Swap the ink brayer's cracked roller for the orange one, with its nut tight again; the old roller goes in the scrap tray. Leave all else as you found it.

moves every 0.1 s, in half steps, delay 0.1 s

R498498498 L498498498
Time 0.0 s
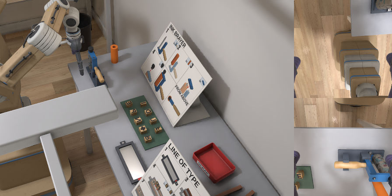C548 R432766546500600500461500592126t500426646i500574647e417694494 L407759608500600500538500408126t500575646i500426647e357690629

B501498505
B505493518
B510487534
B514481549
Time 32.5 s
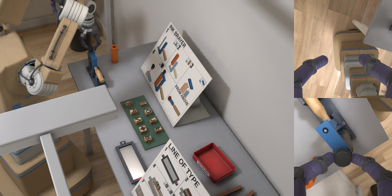C548 R441778587500600500401500514021t500481645i500518646e438691529 L401759622500600500570500428046t500532646i500469647e346690624

R500496498500388500500e501502504
R500496498500388500500e500502502
R500496498500388500500e498502502
R500498498500388500500e500502502
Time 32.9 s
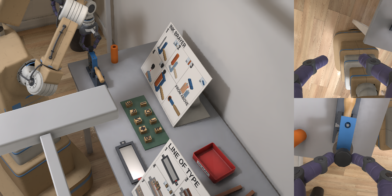C548 R441778587500600500421500439021t500481645i500518646e438691529 L401759622500600500570500428046t500532646i500469647e346690624

R498498498500390500500e500504502
R498498498500388500500e500504502
R499498496500386500500e500502502
R499498496500386500500e502502502
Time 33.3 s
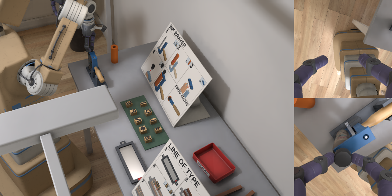C548 R441778587500600500488500401021t500481645i500518646e437691529 L401759622500600500570500428046t500532646i500469647e346690624

R499498496500386500500e502504502
R498498498500386500500e500504502
R500496498500388500500e498502502
R500496498500388500500e500502502
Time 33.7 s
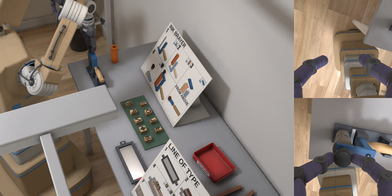C548 R441778587500600500563500422021t500481645i500518646e438691529 L401759622500600500570500428046t500532646i500469647e346690624

R498496498500386500500e501502504
R498496498500386500500e501502504
R500496498500388500500e498502502
R500496500500396500500
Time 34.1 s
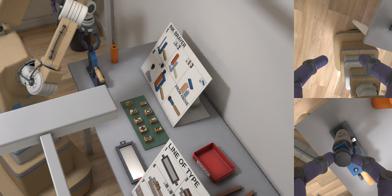C548 R441778586500600500600500491021t500481645i500518646e437690529 L401759622500600500570500428046t500532646i500469647e346690624

R498496498500414500500
R498496498500442500500
R498496498500472500500
hold
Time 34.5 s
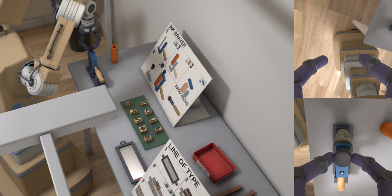C548 R441778586500600500590500544021t500481645i500518646e435689529 L401759622500600500570500428046t500532646i500469647e346690624

hold
Rt500512496i500482493
Rt500504499i500494498
Rt500499500i500501500
Rt500497500i500503500
Rt500495500i500505500
Rt500493500i500507500
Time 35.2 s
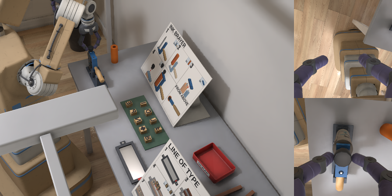C548 R441777587500600500590500544026t500478646i500521647e435689529 L401759622500600500570500428046t500532646i500469647e346690624

Rt500496500i500505500
hold
R500498498500504500500
R498498498500528500500 L499498496500504498500
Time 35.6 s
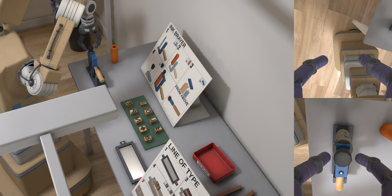C548 R441777587500600500590500544037t500473646i500526647e435689529 L401759622500600500570500428046t500532646i500469647e346690624

R497498496500556500500 L501500496498508498500e500498498
R497498496502584500500 L506502497495514497500e497496496
R500498498502602500500 L509502496493522495500e494496499
R500498498500612500500 L513504496491528494500e493498505
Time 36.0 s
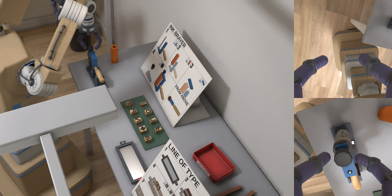C548 R441778586500600500600500490037t500473646i500526647e439691529 L402760622502600497562497422046t500532646i500469647e345689623

R500498498500614500500 L516506497488534492500e496504511
R497498496500616500500 L516506497488536490500
R498498498500618500500 L516506497488536488500
R498498498500616500500 L515506495488536488500
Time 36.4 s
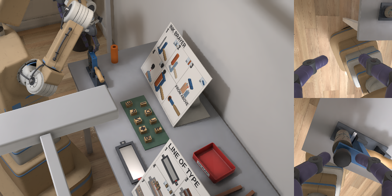C548 R441777586500600500568500427037t500473646i500526647e442694530 L405761621505599489543488411046t500532646i500469647e344689625

R498498498500614500500 L515506495488534488500
R497498496500616500500 L515506495490534488500
R499498496500616500500e501510508 L515506495490536488500
R500498498500614500500e493500505 L515508495489536486500
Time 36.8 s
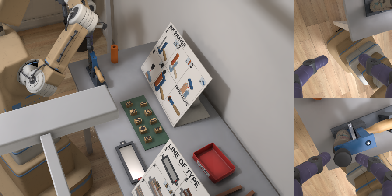C548 R441777587500600500482500402037t500473646i500526647e446698531 L410763621510597478515477404046t500532646i500469647e344693629

R500498498498614500500e493500507 L517506495491534483500
R498498498500616500500e497502507 L517506495491534483500
R497498496500618500500e497502505 L519506495491534483500
R497498496500614500500e496500503 L517506495491532483500
